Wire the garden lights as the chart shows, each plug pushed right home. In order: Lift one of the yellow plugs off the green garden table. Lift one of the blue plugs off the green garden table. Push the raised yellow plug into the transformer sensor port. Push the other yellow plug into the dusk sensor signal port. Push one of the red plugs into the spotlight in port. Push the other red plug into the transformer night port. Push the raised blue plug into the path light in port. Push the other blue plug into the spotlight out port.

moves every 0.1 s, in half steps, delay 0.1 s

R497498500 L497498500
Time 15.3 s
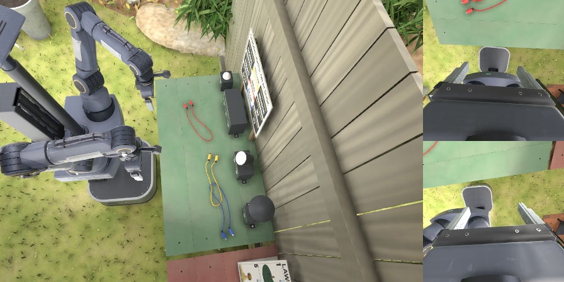C567 R446734326500600500509500400110e370684313 L447747408500600500510500400110e385683457

B502496500
B506486500
B511472500
B516459500
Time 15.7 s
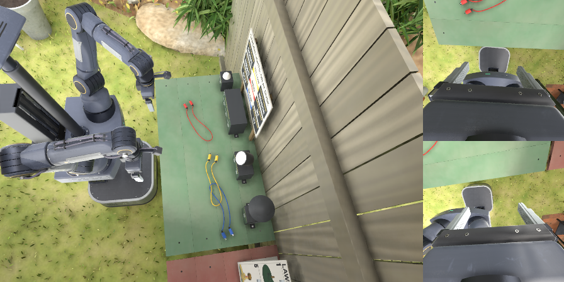C567 R448733324500600500510500400110e371684311 L448747406500600500510500400110e387683454

B521449500
B523445499
B524443499
B522446500
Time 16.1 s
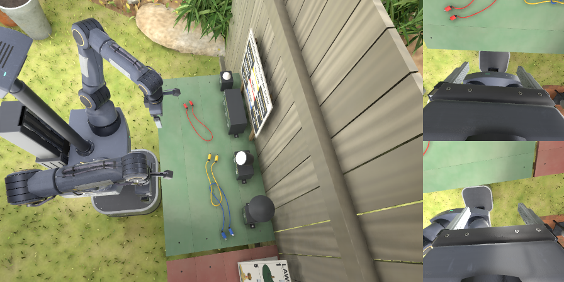C567 R459734303500600500509500400110e381684292 L459747384500600500509500400110e396683436

B519453500
B515462500
B509477500
B504490500
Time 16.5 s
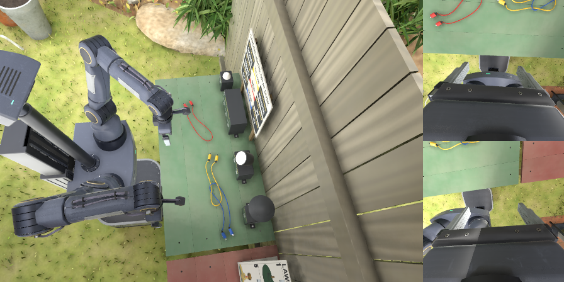C567 R468734284500600500509500400110e390684273 L468747366500600500509500400110e406683417

hold
hold
hold
hold
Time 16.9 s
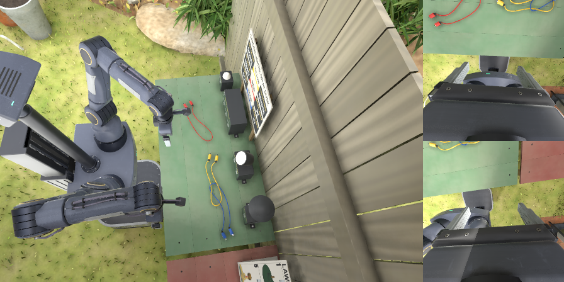C567 R468734285500600500509500400110e391684271 L468747366500600500510500400110e407683415

hold
hold
R499498502500502500495 L499498502500498500495
R510502497500506497500 L506500499500494497500
R526506491500512493485 L517500497500488493486
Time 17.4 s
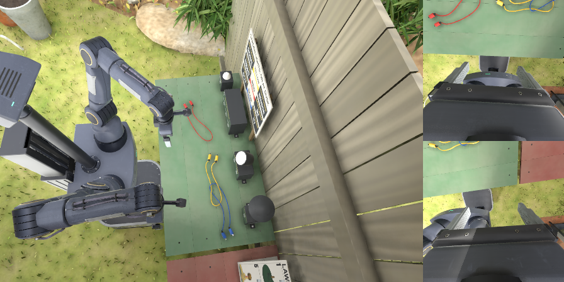C567 R468734284500600500509500400110e392684271 L469747366500600500510500400110e408683414

R543512484500520490500 L528502495501480491500
R555516480499526487485 L539506493503472490489
R564522479499532484500 L551510494504466488500
R567528481499534484490 L553514494503466485490
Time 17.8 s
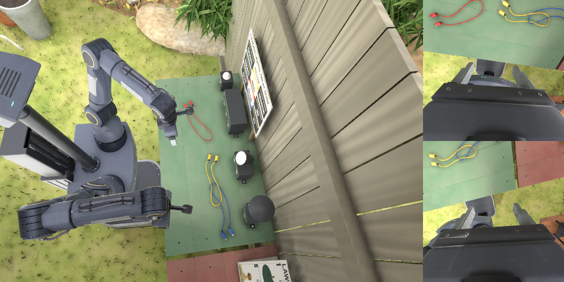C567 R477736281506600500496500400084e396684270 L475748365505600501523500403085e410684412

R567534481497534483500 L557518496504466483500
R563536481496532485491 L554522497506466485491
R559538478496532485500 L552524500506466487500
R559542478496530485492 L547526499506468487492
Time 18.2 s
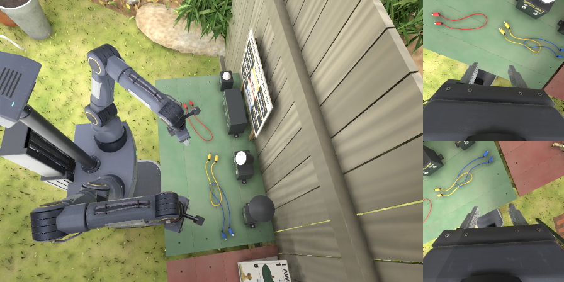C567 R491743277516599495472500404065e404685269 L487752364514599508547500412066e416685406

R558544480493530485500 L546530498508468489500
R556544483492528487493 L542534496508470489493
R553548484494528488500 L541536497507470490500
R550550484494528488493 L537538499509472491494
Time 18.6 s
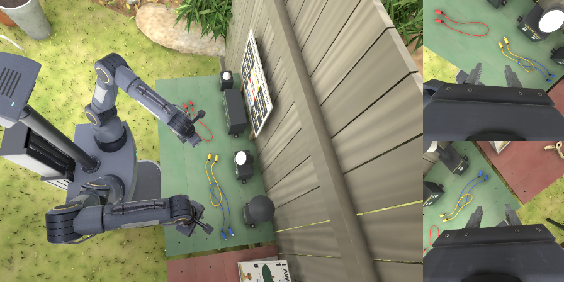C567 R504753272523596487452500412050e413687268 L497758363519597517566500425051e423687398

R548550487493526490500 L537542499509474491500
R547552489493524490496 L537548499509474491495
R546556491493524490500 L538550502507474493500
R541560490491524491496 L535550505507474493496
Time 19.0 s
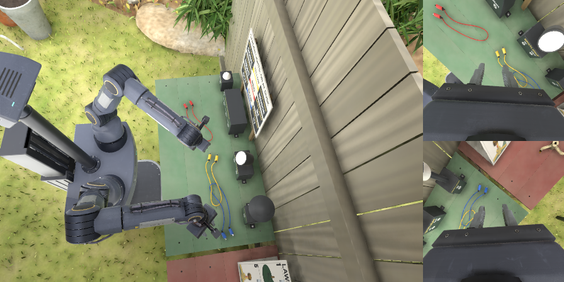C567 R514764269526594478436500423039e424690268 L505767363520594527580500439040e430692390

R537558492493522493500 L533550506509476494500
R536556494493520493500 L532552503508478496497
R534558497493520493500 L532554503508478496500
R530560502493520495496 L530552506508478496500
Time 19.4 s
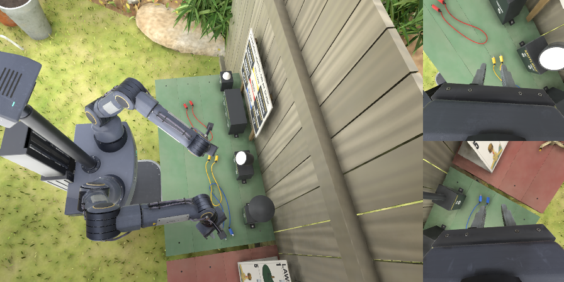C567 R522775267527591470425500434035e436694271 L512777363518592535588500453033e439700381

R526564501493518495500 L527554507508478496500
R523568499493516495500e555538512 L527560507508480496500
R520572499493516495500 L524570507507482497500
R519574501495516497500 L523578506505484496497
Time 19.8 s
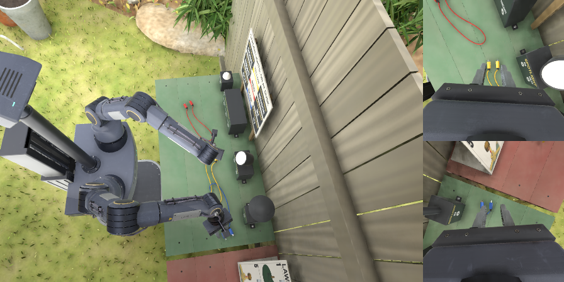C567 R529789267525589462417500444031e447701274 L519789364514589543595500468033e447710373

R512572504497512498500 L519576504504486498500
R508568503497510498500 L516570502504488498500
R503552502497506498500 L510552503504492498500
R500536503498504499500 L508536503501494498500
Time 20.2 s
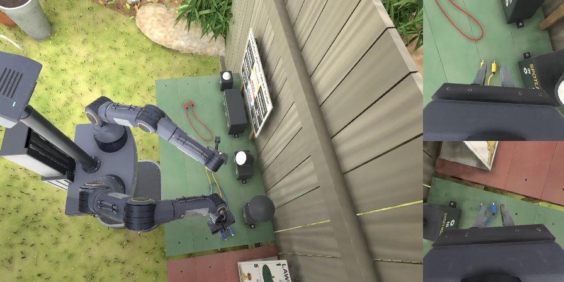C567 R533806267522587456411500454031e457709278 L524806365509587548598500480030e454723368

R499516504500502497500 L505516503
hold
hold
hold
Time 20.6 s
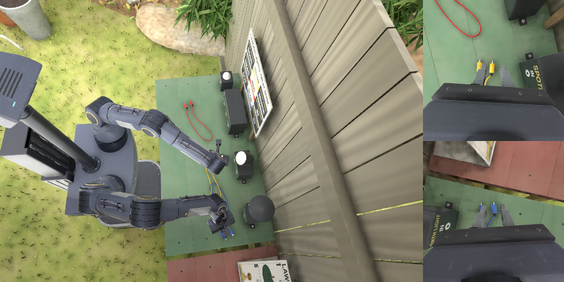C567 R533811267522587455410500456031e460712280 L525811365508587549599500483030e456727367

hold
hold
R496496502 L496498502
R496494502 L495496504
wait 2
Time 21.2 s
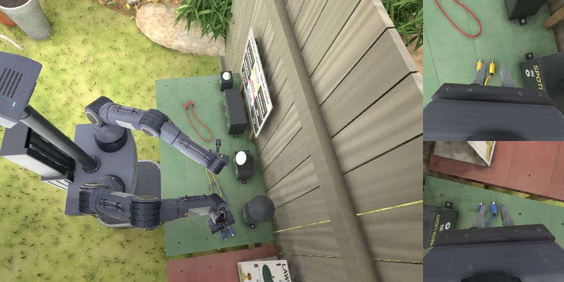C567 R533811267523587455410501456031e460711280 L525811365509587549598500483030e456727367

hold
R497504500 L497506500
R498512499 L497514500
R501524498 L497522505
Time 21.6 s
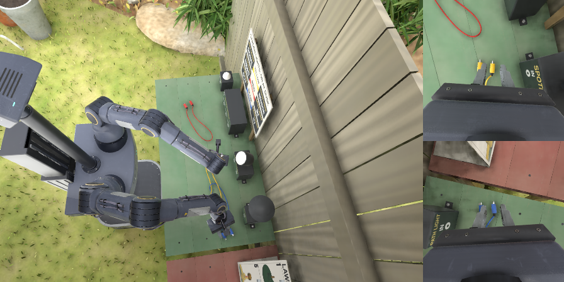C567 R533811267523587455410501456031e460711280 L525811365509587549598500483030e456727367

R503530500499502502500 L497528505502500501500
R500536503 L498536503
R498536503500500500500 L500540500
R498534503 L497536500
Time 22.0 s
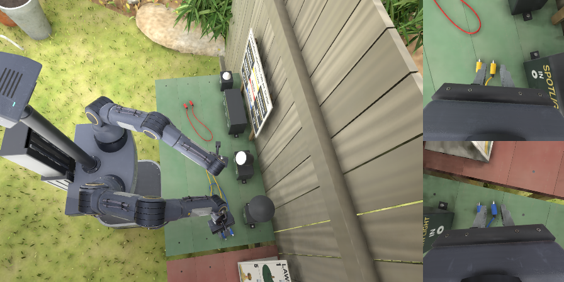C567 R534818267521587455410499457031e463715281 L525819365508586550598501483030e457731366

R499532502 L496532499
R500524503 L497524500
R500516503 L499518502
L499508502
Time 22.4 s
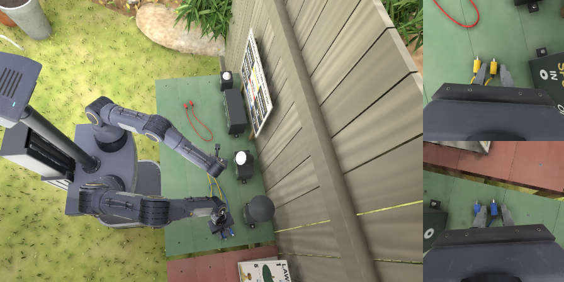C567 R534825267522587455410500456031e466719282 L525825365508586550598501483030e458735365

L497502500
R499498502
hold
R498498503500500500491 L497500500500500500492
R496496502
R496496499500500500469 L497502500500500500470
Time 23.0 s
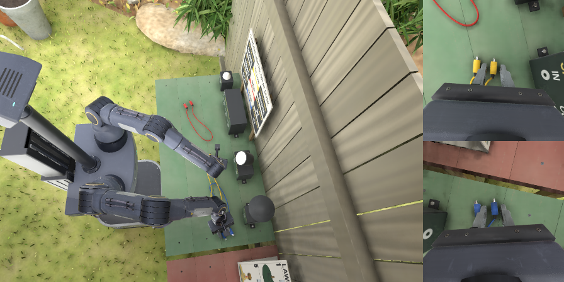C567 R534825267522587455410500456031e466720282 L525826365508586550599500483030e458735365

Re500504490
R496498499
hold
hold
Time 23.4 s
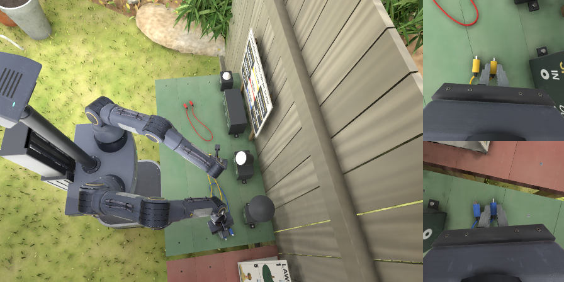C567 R534825267522587455410500456014e466720280 L525826365509586550598500483014e458736365

hold
R498488503 L495490504
R495476504 L495476504499500502500
R495456504500498500500 L494458501e494474515
R494444505 L493446500498502499500
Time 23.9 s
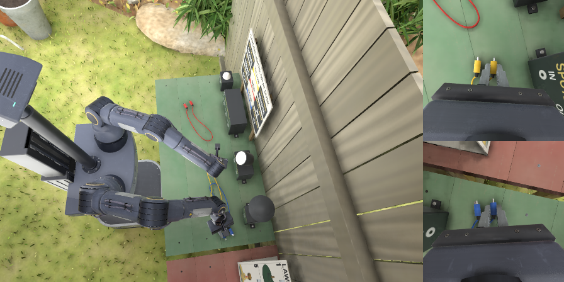C567 R534823267522587455410500456014e465718280 L525824365508586550598501483014e458734365

R493434507500498500500 L493438500498504499500
R490434507500496500500 L492434497
R485432507498494499500 L490434497500504500500
R484432508498494499500 L488436496502506501500
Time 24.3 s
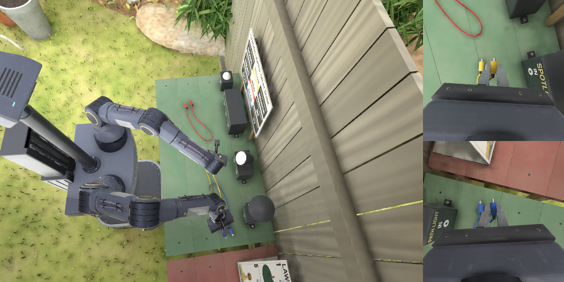C567 R532809268523587456411500454014e459711279 L524810364510587549598500481014e455726368

R480432511498492499500 L485436497502510501500
R480434511498490499500 L481438496503510500500
R479434512498488499500 L479438495503512500500
R476436513497488498500 L477440491503512500500
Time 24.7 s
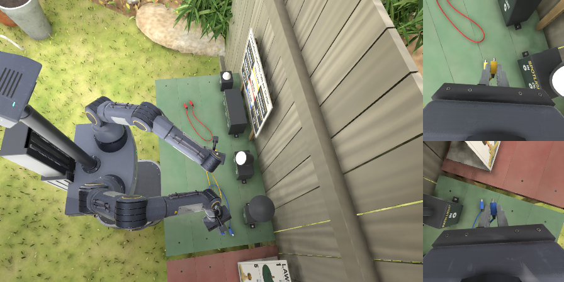C567 R528796270527586456415500448014e451702278 L521797363513586549597500474014e450717369

R476438513497488498500 L475442487504512498500
R477436515496486499500 L473440486504514498500
R475432514496486499500 L473436486504516498500
R474430516495484497500 L476436488504516498500
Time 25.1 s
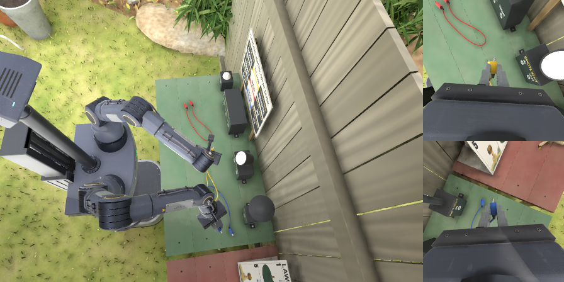C567 R524783272532585457420500440014e441695277 L516785360519585550593500464014e443708369

R475430511498484496500 L478438489504514498500
R478430507497486498500 L480438491504514498500
R482432504497486498500 L482438494504514498500
R483432507495486497500 L482438494504514498500
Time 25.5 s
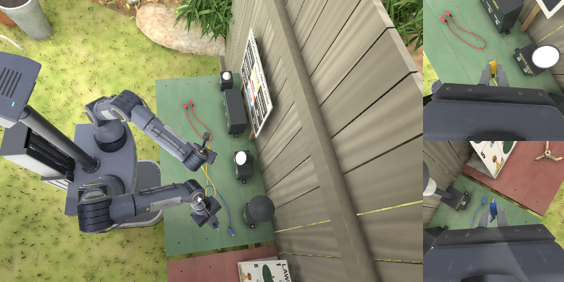C567 R519769274538583459427500432014e430690275 L512772358526583550589500454014e436701371

R481432506497486498500 L481440496504514498500
R481432506497488498500 L479440495504514498500
R483430507498488496500 L481436496504512498500
R486428510498486496500 L482434494504512498500
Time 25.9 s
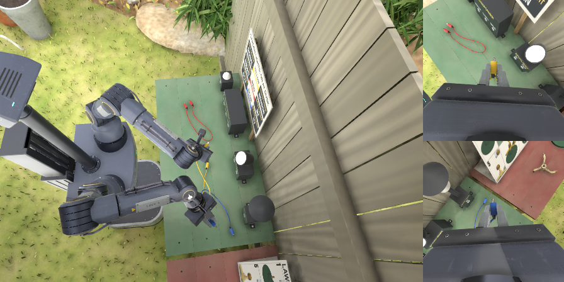C567 R516755275544581461434500425014e420686274 L508760356532581549584500446014e429695373

R486426510498486496500 L483434496504514498500e479482519
R486430510495488497500 L484436498504514498500
R486428510495486497500 L484436498504512498500
R487432508498486496500 L485438494502512497500
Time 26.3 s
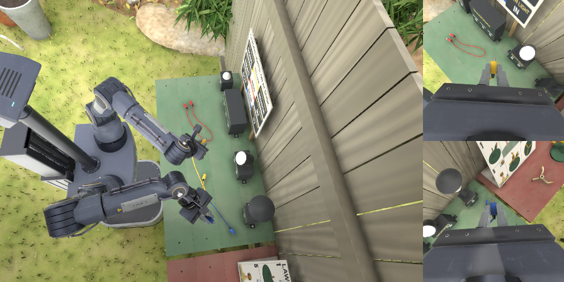C567 R514742277549579464441500419014e411685272 L506748355537580548579500439014e424691377

R487436505498488496500 L487438494502512497500
R488448506498490496500 L492444497502510497500
R489460505498492496500 L496460502502508497500
R492470504498494499500 L496472502502506497500
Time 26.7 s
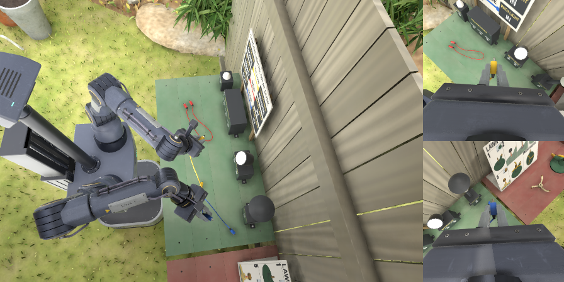C567 R511728278555577468449500414014e406684271 L503734354543578546573500432014e420689379

R493482503
hold
hold
hold
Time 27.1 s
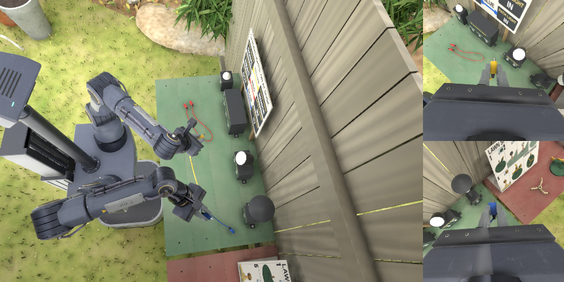C567 R511725278556577468451500413014e404684271 L503732354545577546572500430014e418688379

hold
hold
hold
hold
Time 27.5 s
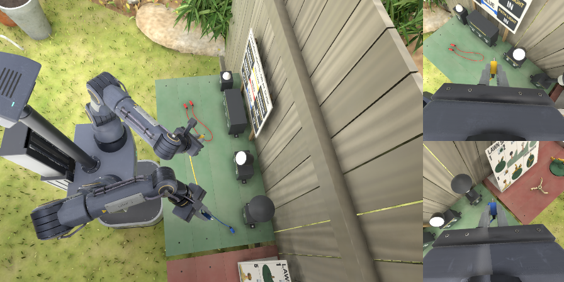C567 R511725278556577468451500413014e404684271 L503732354545577546572500430014e419688379

hold
hold
hold
hold
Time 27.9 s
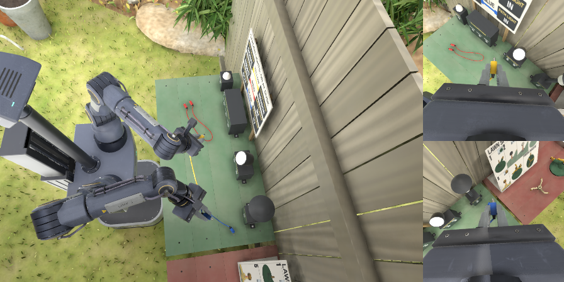C567 R511725278556577468451500413014e404684271 L503732354545577546572500430014e419688379

hold
hold
hold
hold
